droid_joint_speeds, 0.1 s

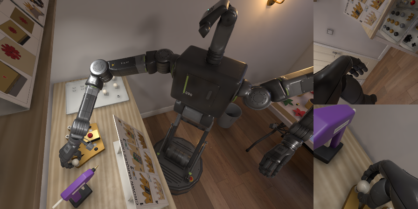R joints 73 56 -97 77 54 -39 53, 568 -401 59, 0 0 -100, 98 -19 0, 28, tips 15 25 124, 23 68 125, 6 68 125, -10 40 61, -21 40 55. L joints 39 138 -114 139 57 26 -30, 114 434 162, 36 27 -89, -77 63 -11, 60, tips 15 -9 124, 21 -84 125, 4 -84 125, -12 -85 122, -27 -84 111. Torso joints 375. Base. Camera 632 90 896, -58 -31 -75, -53 85 5

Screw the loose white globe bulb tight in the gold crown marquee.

[-0.08, -0.13, 0.11, 0.02, -0.40, -0.50, 0.84, 0.87, 0.009, 0.009, -0.010, 0.007, -0.016, 0.003, 0.002, -0.016, -0.011, 0.000, 0.001, -0.011, -0.005, -0.002, -0.016, 0.00, 0.00, 0.00, 0.00, 0.00, 0.00, 0.00, 0.37, 0.000, 0.000, 0.000, 0.000, 0.000, 0.000, 0.000, 0.000, 0.000, 0.000, 0.000, 0.000, 0.000, 0.000, 0.000, 0.000, 0.000, 0.000, 0.00]
